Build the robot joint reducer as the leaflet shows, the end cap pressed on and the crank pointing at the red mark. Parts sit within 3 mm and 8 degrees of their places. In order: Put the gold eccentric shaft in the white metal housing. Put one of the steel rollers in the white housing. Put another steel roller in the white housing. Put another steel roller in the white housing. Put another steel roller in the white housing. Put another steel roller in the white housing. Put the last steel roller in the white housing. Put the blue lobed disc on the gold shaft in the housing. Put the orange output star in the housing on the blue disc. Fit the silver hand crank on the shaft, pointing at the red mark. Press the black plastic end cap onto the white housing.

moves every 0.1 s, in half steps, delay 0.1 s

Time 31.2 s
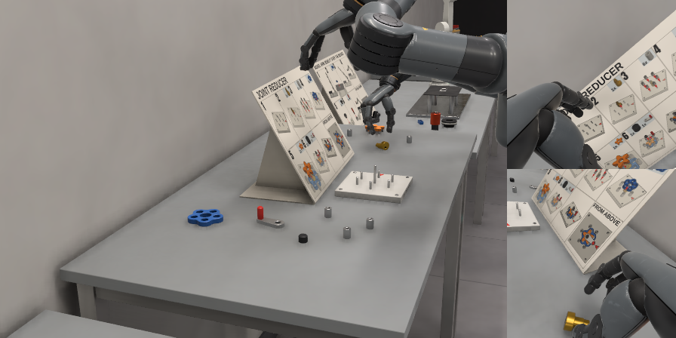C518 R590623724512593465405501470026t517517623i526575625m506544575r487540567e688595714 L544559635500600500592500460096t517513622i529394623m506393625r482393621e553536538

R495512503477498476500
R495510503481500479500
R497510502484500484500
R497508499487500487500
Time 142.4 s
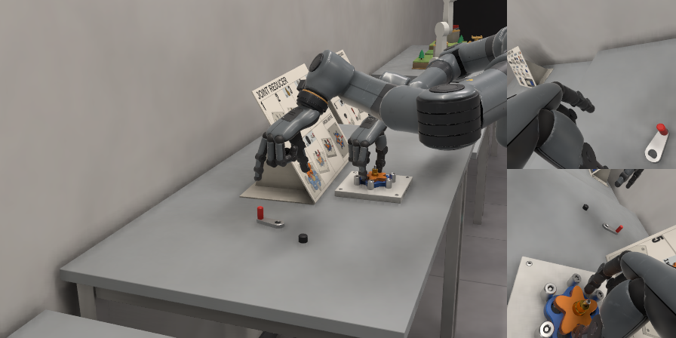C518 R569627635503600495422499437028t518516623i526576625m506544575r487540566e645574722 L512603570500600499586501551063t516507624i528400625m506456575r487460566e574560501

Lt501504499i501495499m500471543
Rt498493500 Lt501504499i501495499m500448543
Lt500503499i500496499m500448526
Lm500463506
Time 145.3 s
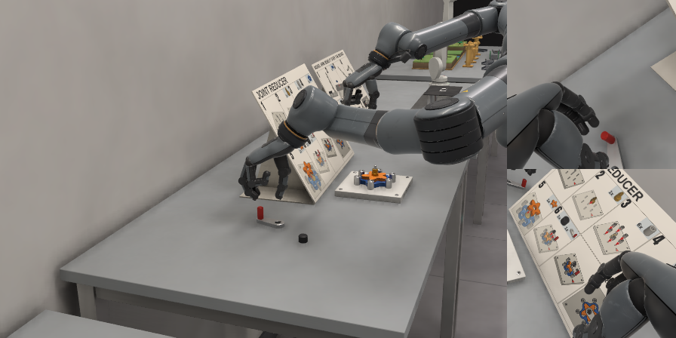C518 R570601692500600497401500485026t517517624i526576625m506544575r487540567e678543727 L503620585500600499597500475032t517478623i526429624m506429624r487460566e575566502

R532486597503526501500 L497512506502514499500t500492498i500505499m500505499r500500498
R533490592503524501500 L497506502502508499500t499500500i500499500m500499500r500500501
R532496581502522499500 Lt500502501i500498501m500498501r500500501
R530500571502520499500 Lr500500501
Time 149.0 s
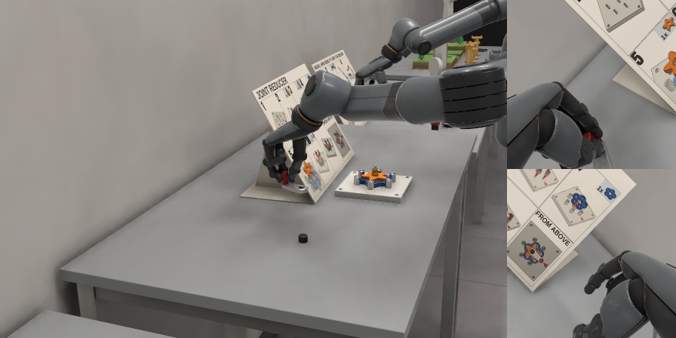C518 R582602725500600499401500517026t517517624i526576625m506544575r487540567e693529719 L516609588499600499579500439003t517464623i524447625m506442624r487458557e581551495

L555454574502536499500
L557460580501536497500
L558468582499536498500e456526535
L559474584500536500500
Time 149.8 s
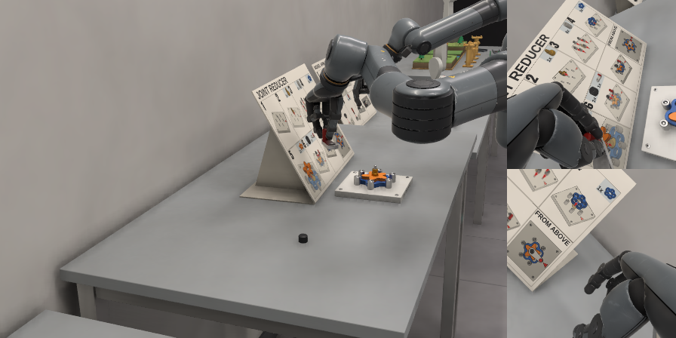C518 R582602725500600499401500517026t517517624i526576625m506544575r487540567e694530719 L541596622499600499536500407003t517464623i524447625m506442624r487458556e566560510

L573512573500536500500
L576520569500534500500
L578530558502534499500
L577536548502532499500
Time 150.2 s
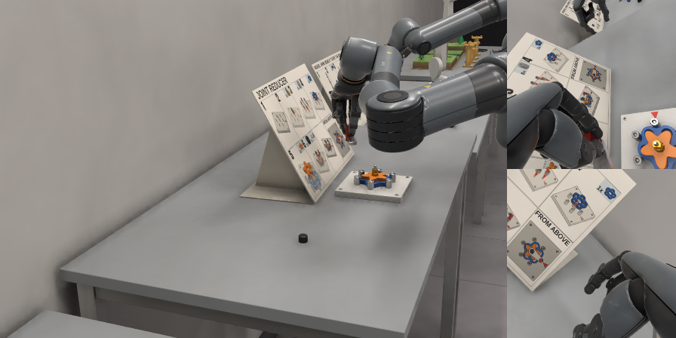C518 R582602725500600499401500517026t517517624i526576625m506544575r487540567e694530719 L557600638499600499510499401003t517464623i524447625m506442624r487458556e558567524

L569538534503526501500
L560540523500522500500
L548538511500516500500
L535532505502512499500
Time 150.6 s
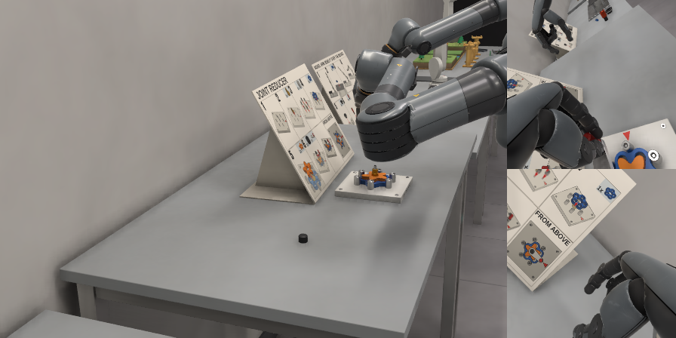C518 R582602725500600499401500517026t517517624i526576625m506544575r487540567e694530719 L572609645499600500491500400003t517464623i524447625m506442624r487458556e556574533

L523526503
L512518500500504500500
L504508500
hold
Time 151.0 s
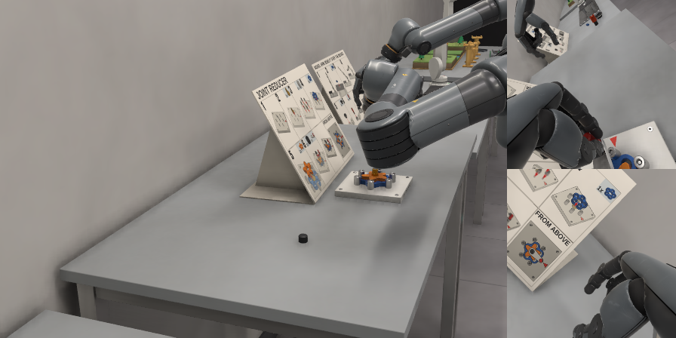C518 R582602725500600499401500517026t517517624i526576625m506544575r487540567e694530719 L576614645499600500486500401003t517464623i524447625m506442624r487458556e557577534

hold
hold
L499502498502504499500
L498504497503510498500e502494492
L498504497503514498500
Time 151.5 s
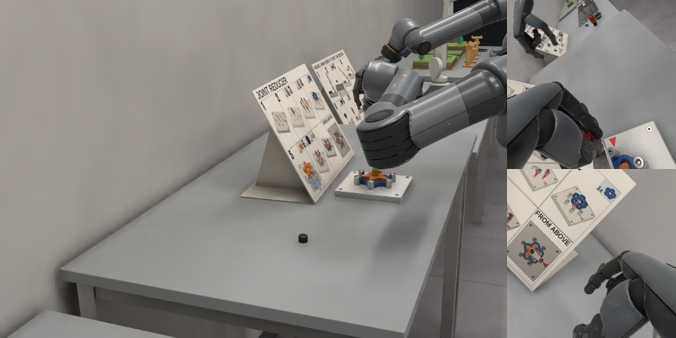C518 R582602725500600499401500517026t517517624i526576625m506544575r487540567e694530719 L576614645499600501485501401003t517464623i524447625m506442624r487458556e557578533

L498506497504514500500
L499512498503510501500
L502516499
L503512501
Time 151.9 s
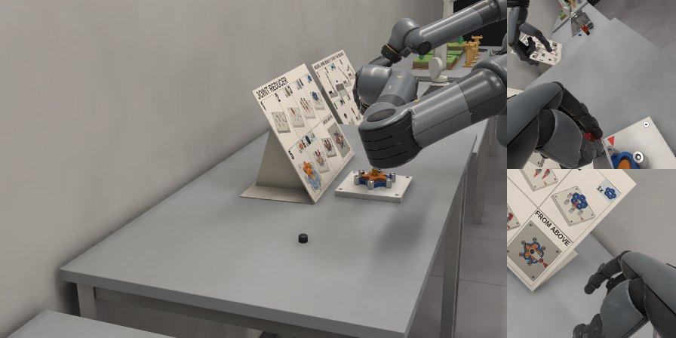C518 R582602725500600499401500517026t517517624i526576625m506544575r487540567e693529719 L576616645500600503476503403003t517464623i524447625m506442624r487458556e558577532

hold
hold
hold
L498502501
L496506500
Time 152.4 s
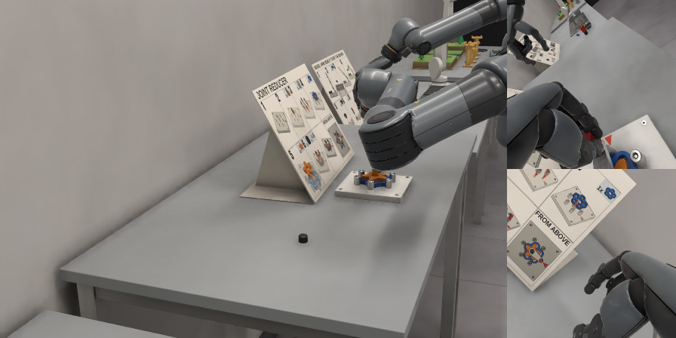C518 R582602725500600499401500517026t517517624i526576625m506544575r487540567e693529719 L576617645500600503475503403003t517464623i524447625m506442624r487458556e558578532

L497506499
L500502496
L505502497
hold
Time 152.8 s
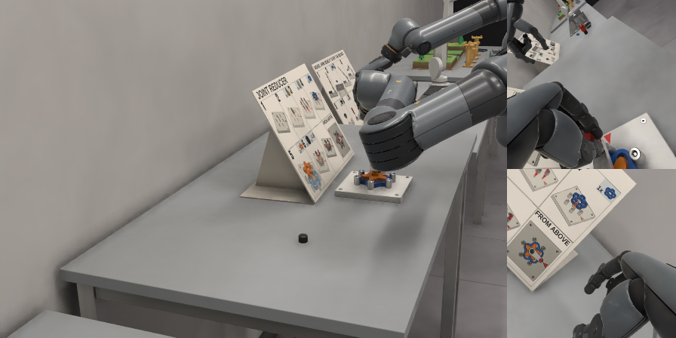C518 R582602725500600499401500517026t517517624i526576625m506544575r487540567e693529719 L576618645500600503475503403003t517464623i524446625m506442624r487458556e558578532

L504502502
L500502504
L498502504
L496502500
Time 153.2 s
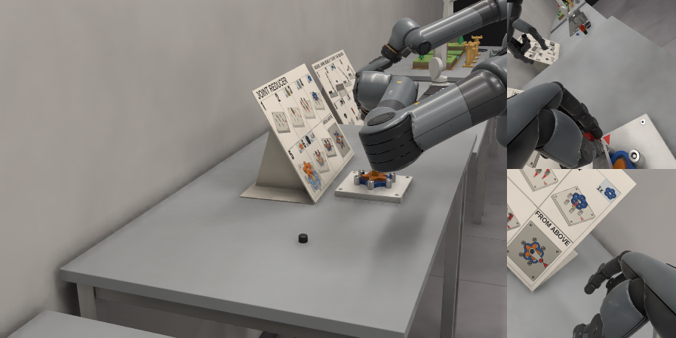C518 R582602725500600499401500517026t517517624i526576625m506544575r487540567e693529719 L576619645500600503475503403003t517464623i524447625m506442624r487458556e558579532

L498502497
L501502497
hold
Lt501486495m500509496r500499500
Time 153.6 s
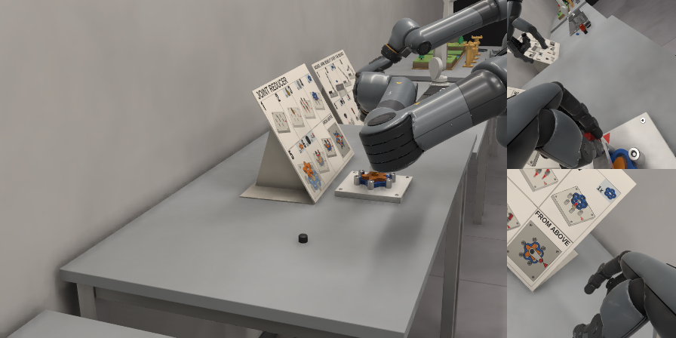C518 R582602725500600499401500517026t517517624i526576625m506544575r487540567e693529719 L576619645500600503475503403003t517464623i524447625m506442624r487458556e558579532

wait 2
L500502500
L500506500t501490497i500505498m500507497
L502506499t500496499i500502499m500502499
L502504499t500501500i500499500m500499500
Lt500501500i500499500m500499500
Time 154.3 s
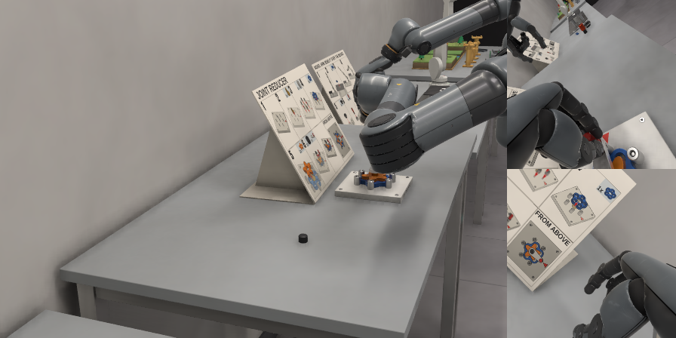C518 R582602725500600499401500517026t517517624i526576625m506544575r487540567e693529719 L576620645500600503475503403004t517464623i524446625m506442624r486457556e559579532

Lt500502500i500498500m500498500
Lt500502500i500498500m500498500
Lt500505500i501492500m500494500r500501502
L499500498t500507500i501489500m500493500r500501505
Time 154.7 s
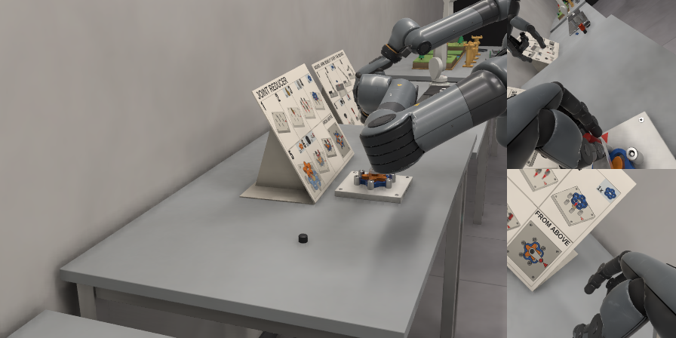C518 R582602725500600499401500517026t517517624i526576625m506544575r487540567e693529719 L576620645500600503475503403009t516467623i524444625m506439625r486457556e559579532

Lt500505500m500496500r500503506
Lr500502506
L500498500r500501505
L500488500r500500504
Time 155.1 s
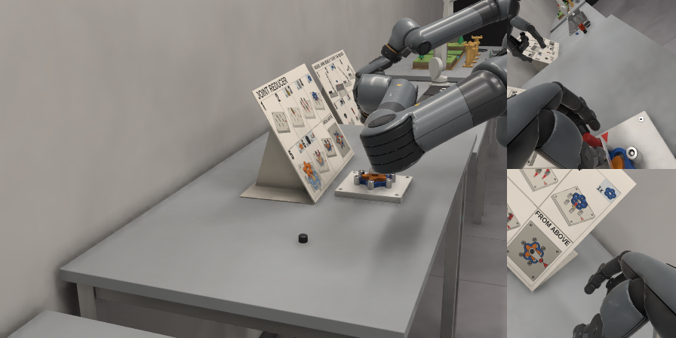C518 R582602725500600499401500517026t517517624i526576625m506544575r487540567e693529719 L576620645500600503475503403023t516473623i525434625m506433625r487460563e559579532

L499476498t500503500i500498500m500498500
L493464488t500507500i501494500m500493500
L484458472
L471466450499500498500
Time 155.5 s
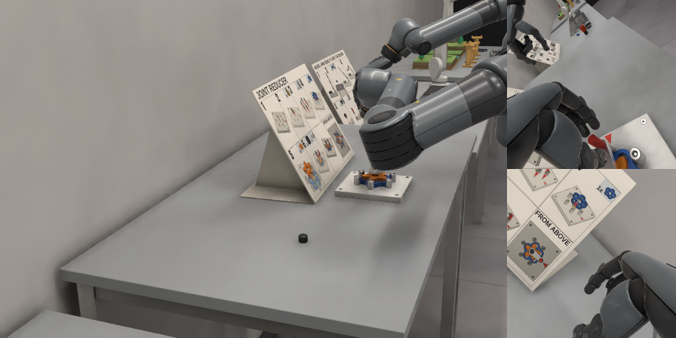C518 R582602725500600499401500517026t517517624i526576625m506544575r487540567e693529719 L575616644500600503475503403028t516475623i526431625m506431625r487460566e558577531

L458478432
L448488419
L445496414
L447502413497500499500e542444429
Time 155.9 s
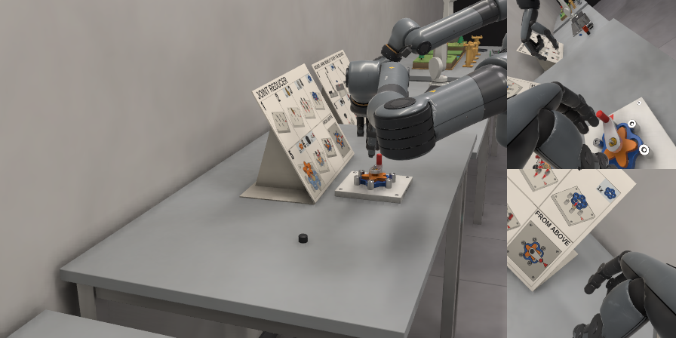C518 R582602725500600499401500517026t517517624i526576625m506544575r487540567e693529719 L567610630500600503475503403036t516480623i526427625m506427625r487460566e563568517

L446506411
L444508412
L444510412
L444512412
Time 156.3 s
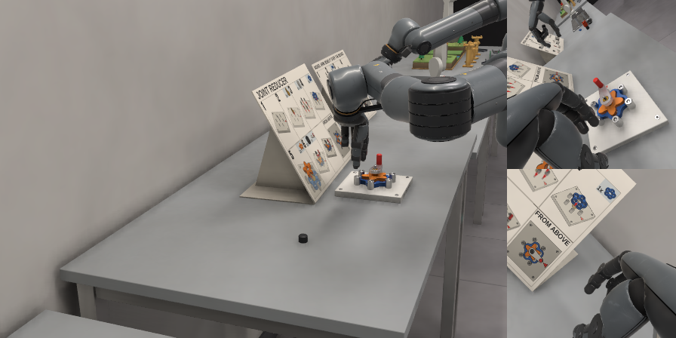C518 R582602725500600499401500517026t517517624i526576625m506544575r487540567e693529719 L555611611500600503475503403036t516480623i526427625m506426625r487460566e573557502

L444516412497500499500
L444518412
L444518412
L444518412497500499500
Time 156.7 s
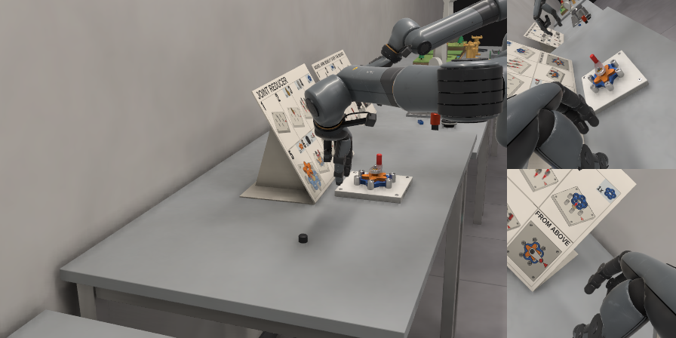C518 R582602725500600499401500517026t517517624i526576625m506544575r487540567e693529719 L543614592500600502475502403036t516480623i526427625m506426625r487460566e581548496

L446520413
L447522413
L449524417498500501500
L456524429e500502500
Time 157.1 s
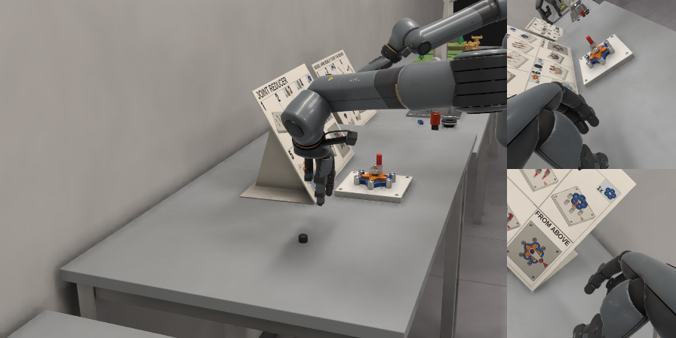C518 R582602725500600499401500517026t517517624i526576625m506544575r487540567e693529719 L531619573500600501475501403036t516480623i526427625m506426625r487460566e585545494

L462522439
L467518452
L475518461497500499500
L485516474
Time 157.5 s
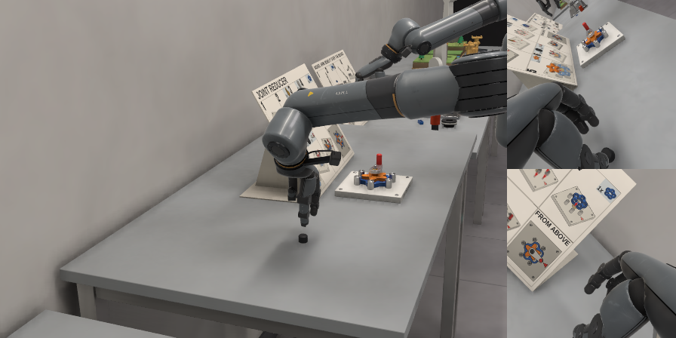C518 R582602725500600499401500517026t517517624i526576625m506544575r487540567e694529719 L522623559500600501475501403036t516480623i526427625m506426625r487460566e584547494

L492514486
L497508495
hold
hold
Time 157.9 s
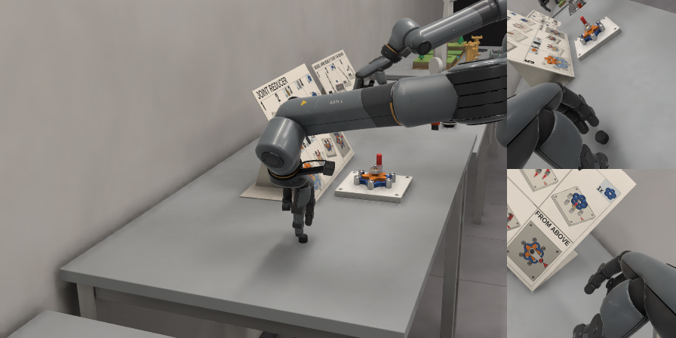C518 R582602725500600499401500517026t517517624i526576625m506544575r487540567e694529719 L520626555501600500475500403036t516480623i526427625m506426625r487460566e583549494

L503506510
L507514519t501497500i500503500m500503500
L505524520t501495500i500505500m500505500
L504528514i500505500m500505500
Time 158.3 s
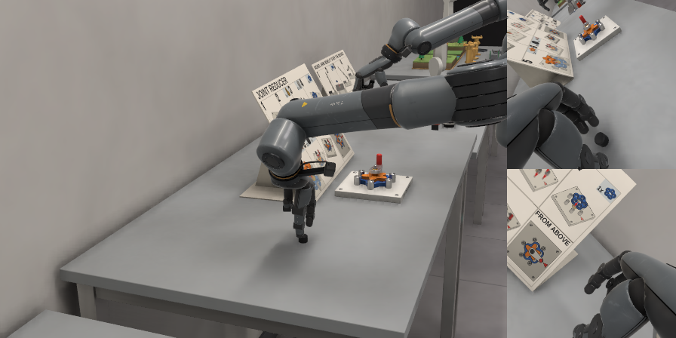C518 R582602725500600499401500517026t517517624i526576625m506544575r487540567e693529719 L521628557500600500475500403035t516479623i526428625m506427625r487460566e583550494

L502526508t500496500i499505500m500505500
L501522502t500497500i499505500m500505500
Lt500497500i499505500m500505500
L500504500t500497500i499506500m500505500
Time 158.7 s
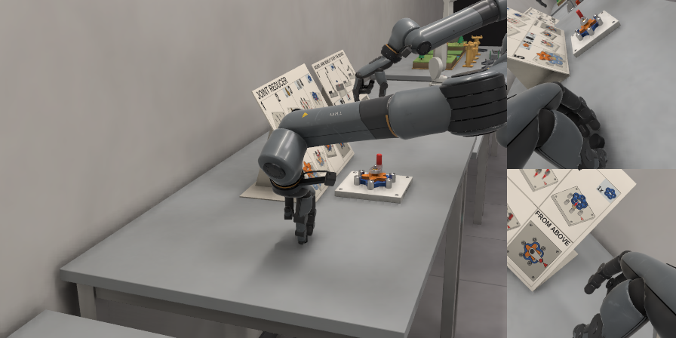C518 R582602725500600499401500517026t517517624i526576625m506544575r487540567e693529719 L521633559501600500475500403023t517474623i525434625m506434625r487460566e582554495

Lt500497500i499506500m500506500
Lt500497500i499506500m500506500
Lt500496501i499506500m500506500
Lt499500500i500503499m500501499
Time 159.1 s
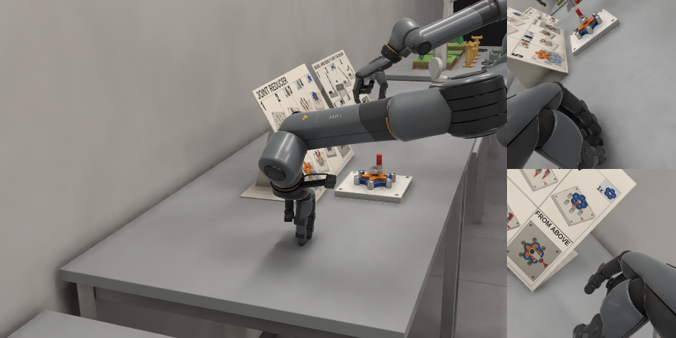C518 R582602725500600499401500517026t517517624i526576625m506544575r487540567e693529719 L521634559500600500475500403014t517471623i525441625m506440625r487460566e582554495

Lt500494498i500503498m500502498r500500499
Lt501487496i500505498m500505497r500500497
L501498502t502483495i499507498m500507497
L502488503r500500497
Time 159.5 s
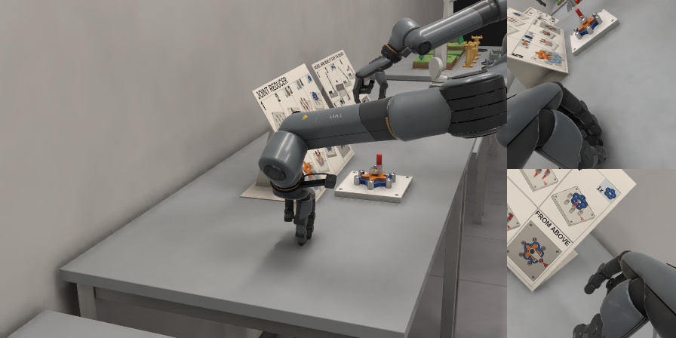C518 R582602725500600499401500517026t517517624i526576625m506544575r487540567e693529719 L521634559500600500475500403012t517470623i524443624m506441624r487460565e582554495

L508478509i499509497m500508497r500500497
L517474525r500500497
L528476544500502500500r500500497
L540474560500504500500
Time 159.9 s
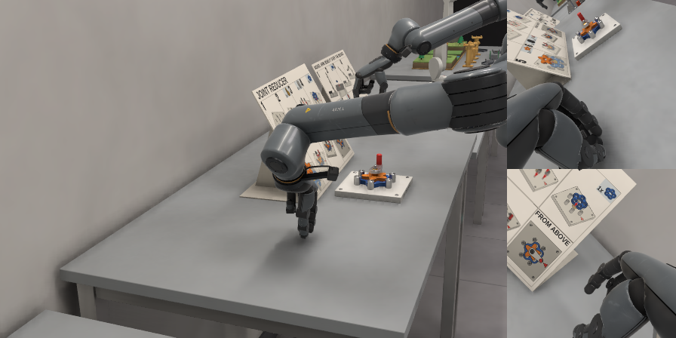C518 R582602725500600499401500517026t517517624i526576625m506544575r487540567e693529719 L523630562500600500475500403010t517469623i524443625m506442625r487460561e583552494

L550474573502506499500r500499497
L555474581502506499500e491492508
L558476587502506499500e486500511
L558476587502506499500r500499499e484516509
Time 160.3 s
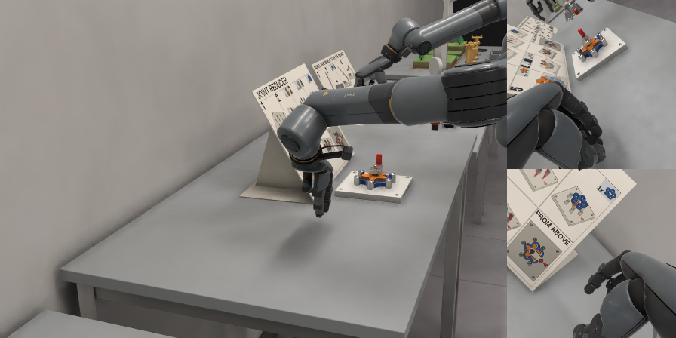C518 R582602725500600499401500517026t517517624i526576625m506544575r487540567e694530719 L533625577501600500472500404010t517469623i524443625m506442625r487459558e582550495

L558478587502504499500e479520515
R500500500 L558482587502504499500
L559484588502506499500
L557482589502506499500
